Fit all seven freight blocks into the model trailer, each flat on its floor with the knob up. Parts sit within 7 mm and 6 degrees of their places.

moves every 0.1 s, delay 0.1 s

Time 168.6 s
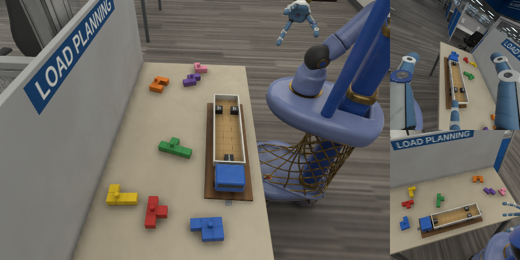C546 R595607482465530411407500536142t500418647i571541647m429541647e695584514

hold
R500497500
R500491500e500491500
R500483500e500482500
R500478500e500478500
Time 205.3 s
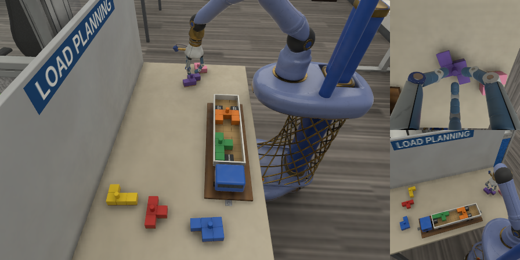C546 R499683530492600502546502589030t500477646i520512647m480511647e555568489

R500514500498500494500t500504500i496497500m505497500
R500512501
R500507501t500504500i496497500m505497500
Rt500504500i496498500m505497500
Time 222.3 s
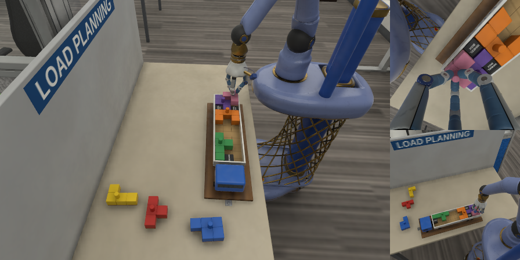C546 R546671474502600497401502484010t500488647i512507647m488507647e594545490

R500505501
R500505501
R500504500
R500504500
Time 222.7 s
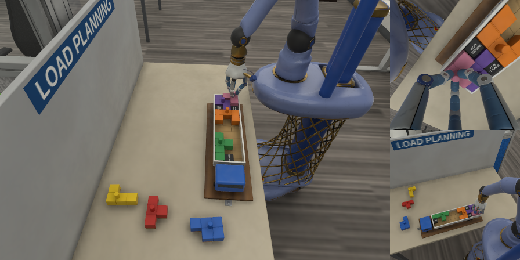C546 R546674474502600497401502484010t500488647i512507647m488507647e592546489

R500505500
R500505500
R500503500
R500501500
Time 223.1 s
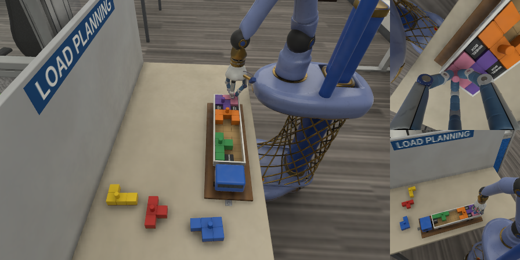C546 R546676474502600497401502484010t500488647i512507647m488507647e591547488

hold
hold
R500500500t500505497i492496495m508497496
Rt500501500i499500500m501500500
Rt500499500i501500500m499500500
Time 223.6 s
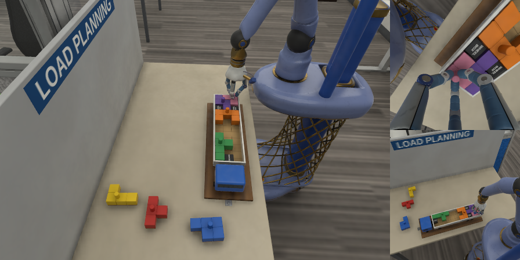C546 R546676474502600497401502484010t500488647i512507647m488507647e590547487

Rt500498500i501501500m499501500
Rt500498500i501501500m498501500
Rt500497500i502501500m498501500
Rt500497500i503502500m497502500
Rt500497500
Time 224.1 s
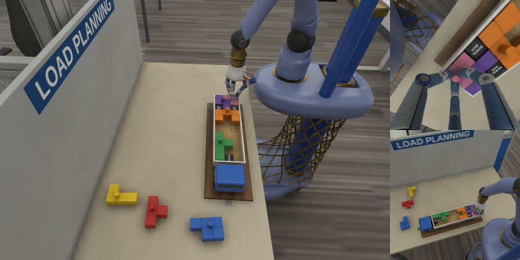C546 R546676474502600497401502484017t500485647i515509647m486508647e590547487

Ri501500500m499501500
hold
R500492500t500495500i503501500m497502500
R500477499500500501500m496502500
R494467497499500504500
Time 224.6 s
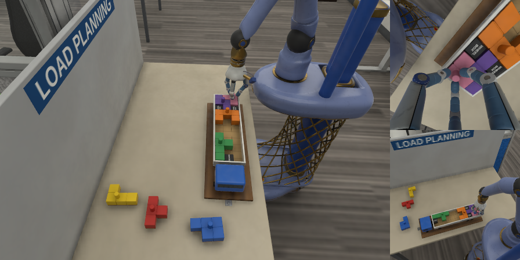C546 R546675474502600497401502484022t500481647i517510647m484510647e591546488

R483463492498500508500
R473468488497500511500
R468480485497501511500
R471491486498501509500
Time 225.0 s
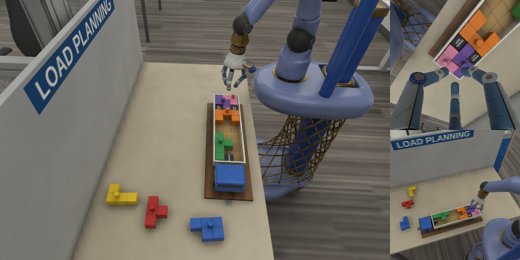C546 R539660471491599494402490484029t500478647i520511647m480511647e601543496

R477497489499500506500
R485499494499500504500
hold
R499499499
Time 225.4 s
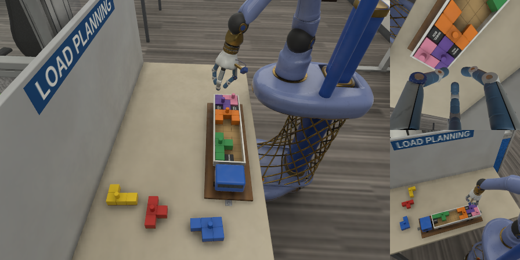C546 R528658466481598492403480485029t500478647i520511647m480511647e598544493

hold
R500500500
B500501500
B500503500
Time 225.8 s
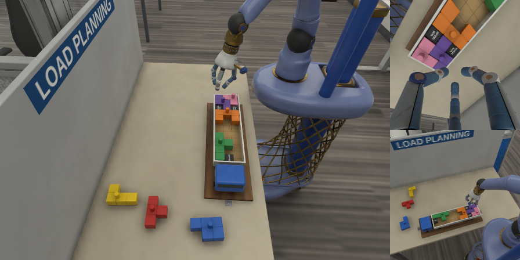C546 R528657466481598492403480485029t500478647i520511647m480511647e598544493

B500507500
B500511500
B500515500
B500518500
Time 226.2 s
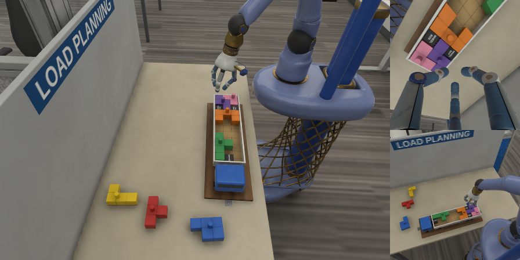C546 R528657462481598492403480485029t500478647i520511647m480511647e598544490

B500521500
B500525500
B500528500
B500531500
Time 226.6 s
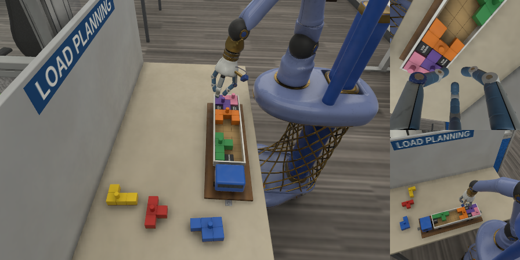C546 R527657452481598492403480485029t500478647i520511647m480511647e598544481

B500534500
B500537500
B500540500
B500542500
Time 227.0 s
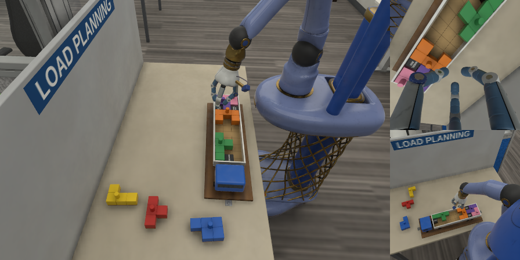C546 R526657437481598492403480485029t500478647i520511647m480511647e597544466

B499544500
B499546500
B500548500
B500549500
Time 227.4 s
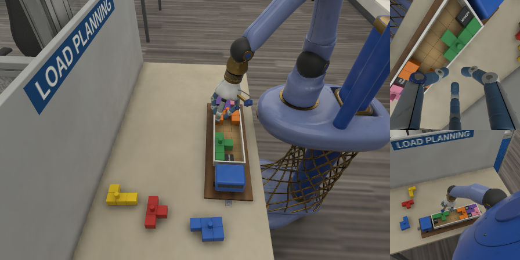C546 R526657417481598492403479485029t500478647i520511647m480511647e596544447

B500550500
B500551500
B500552500
B500552500
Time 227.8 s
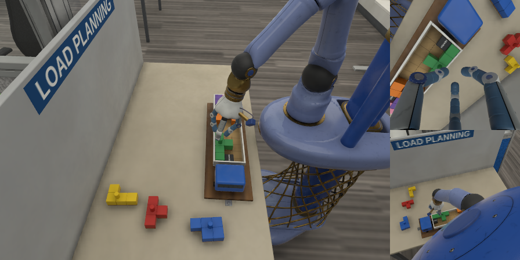C546 R524657394481598492403480485029t500478647i520511647m480511647e594544425

B500552500
B500552500
B500552500
B500551500
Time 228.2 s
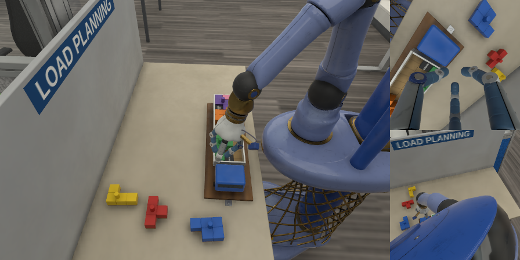C546 R523657371481598492403480485029t500478647i520511647m480511647e593544402

B500550500
B500549500
B500547500
B499545500
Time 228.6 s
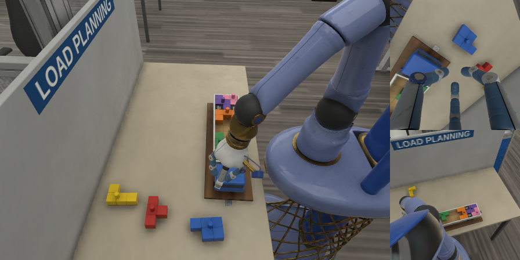C546 R521658349481598492403480485029t500478647i520511647m480511647e592544379

B499543500
B500541500
B500539500
B500536500
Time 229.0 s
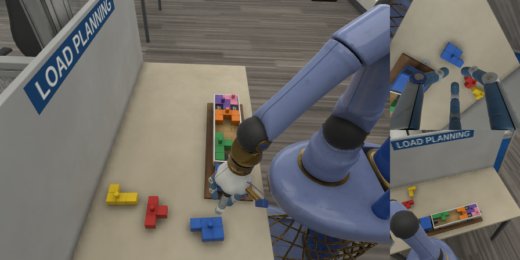C546 R520657330481598492403480485029t500478647i520511647m480511647e591544360

B500533500
B500531500
B500527500
B500524500
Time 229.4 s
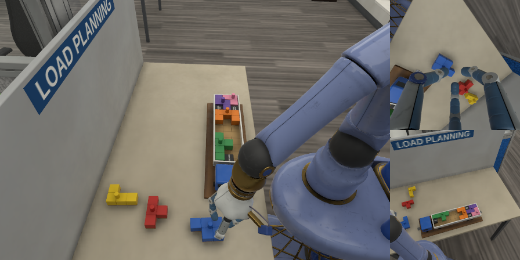C546 R519658316481598492403480485029t500478647i520511647m480511647e590544345

B500520500
B500517500
B500514500
B500510500
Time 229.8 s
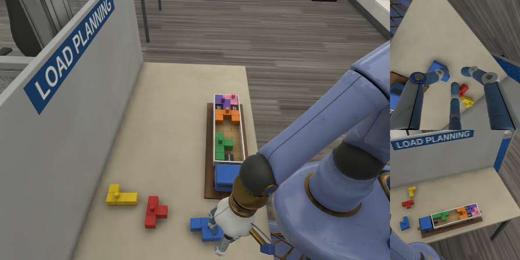C546 R519657308481598492403480485029t500478647i520511647m480511647e589544336

B500506500
hold
hold
hold
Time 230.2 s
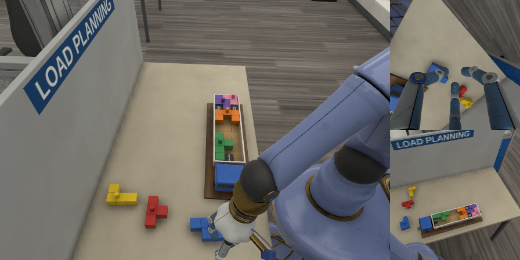C546 R519657305481598492403480485029t500478647i520511647m480511647e589544333

R489503510502494501500
R477506519504488503500
R470509526506480505500
R469510528508473508500
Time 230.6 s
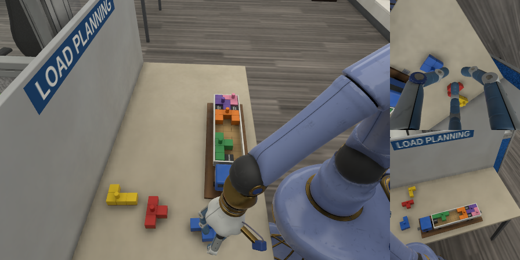C546 R512659311479597493407478472029t500477647i520511647m480511647e586545332

R470509527508471510500
R473509525509470511500
R475510523511470512500
R476510521512471511500
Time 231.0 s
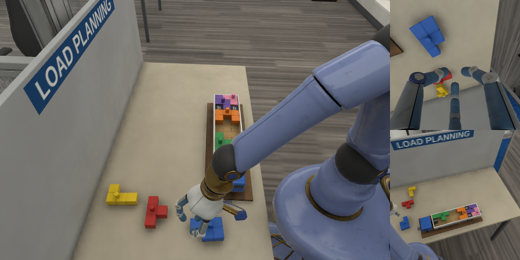C546 R499664323468595494432473431029t500477647i520511647m480511647e577547333

R476511521513471508500
R476511522514470506500
R475512522515470505500
R474514522515471504500
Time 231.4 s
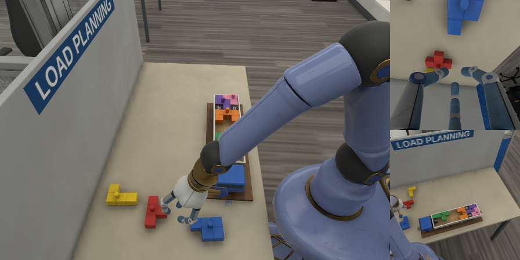C546 R488669332461592496473484405029t500477647i520511647m480511647e569550338

R474515522514475502500
R476514521512479502500
R481511517509485502500
R486508512506490501500
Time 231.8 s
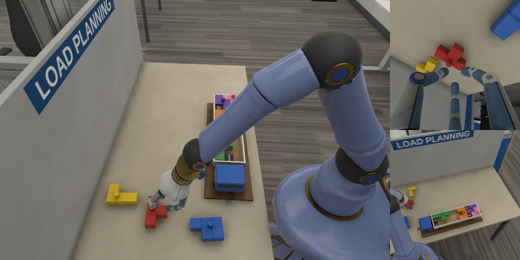C546 R477675342459591499509503400029t500477647i520511647m480511647e558556344

R493505506
hold
hold
R500499500
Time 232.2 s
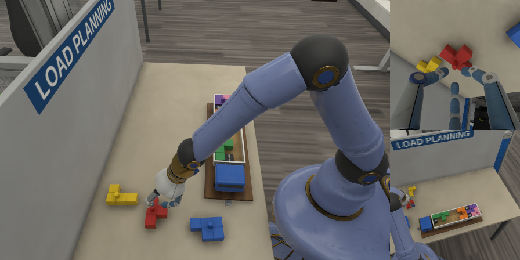C546 R475677344459591500516507401029t500477647i520511647m480511647e554559346

R498500500500500499500
R492501500500500493500
R486503500501500486500
R484508499501500480500
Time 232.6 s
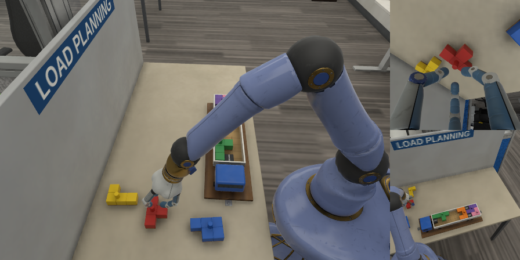C546 R473677344466594500516506401029t500477647i520511647m480511647e552560347

R487513498500500478500
R492516500500500481500e470533499
R497518500500499485500t500504500i496498500m503498500e476530497
R499517499500499492500t500506500i494497500m505497500
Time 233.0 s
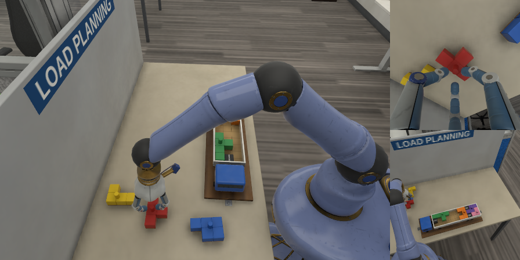C546 R469683344495600501517501401029t500478647i520511647m480511647e540572347

R499514500500500497500t500506500
R500507501t500506499i494497499m505497499
Rt500506499i494497499m505497499
Rt500506500i495497500m505497500
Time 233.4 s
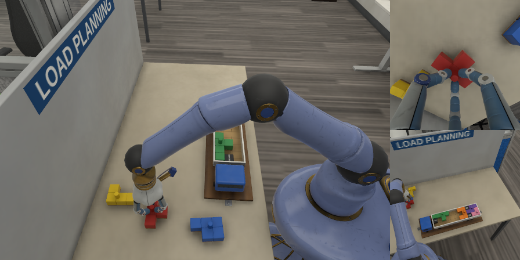C546 R468688344501600500518500402016t500485647i513508647m485508647e535579347

Rt500499500i499500500m504498500
Rt500505497i492495495m507496496
Rt500511493i485491490m514492491
hold
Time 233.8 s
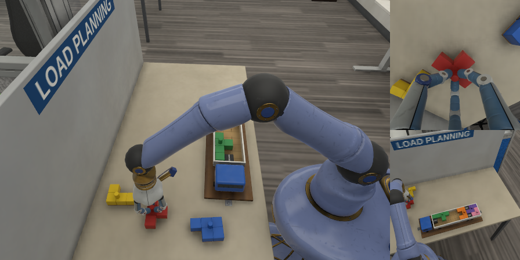C546 R469688344500600500518500402012t500486647i512507647m488507647e535579347

hold
R500498500
R500496500
R500492500
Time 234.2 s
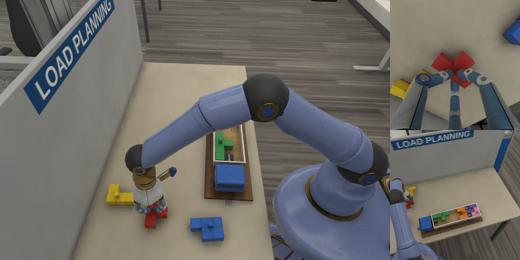C546 R468688344500600500518500402010t500487646i511506646m488507646e535579347

R500489500
R500485500
R500482500t500511494i486491491m513492491
R501484500t500513493i484490489m515491490
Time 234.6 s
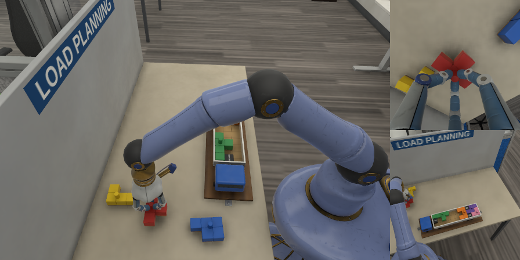C546 R468682344500600500518500402010t500487646i511506646m488507646e537577347

R501488500t500514493i482489488m517490489
R500493500t500515492i481489487m518490488
hold
hold
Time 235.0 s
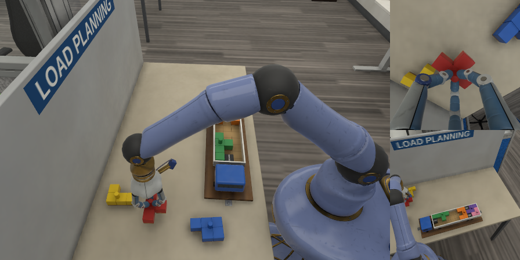C546 R469678344500600501518500402010t500487646i511506646m488506646e539574347

hold
R503485502500508500500
R507470505500516500500
R517464512499524500500
R525467519499531500500
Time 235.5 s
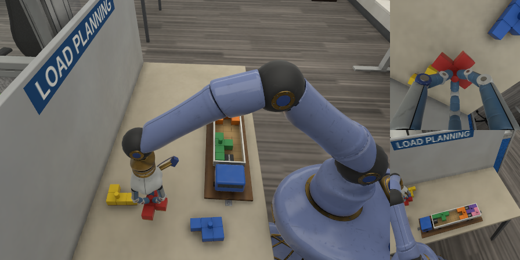C546 R470672345500600501506501400010t500487646i511506646m488506646e542570347

R529475522500534500500
R530483523500535499500
R530490523499535499500i482488488
R529493523499535499500
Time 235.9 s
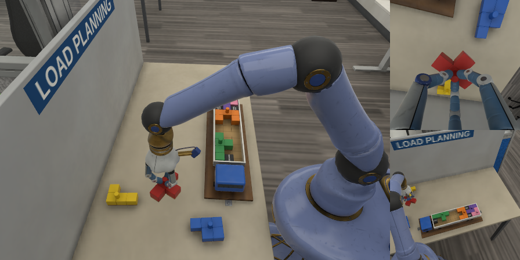C546 R482661354499600500457500410010t500487646i511506646m488506646e554559347

R529496522499535499500
R528498520500534499500
R527499520500535499500
R526499520499535499500
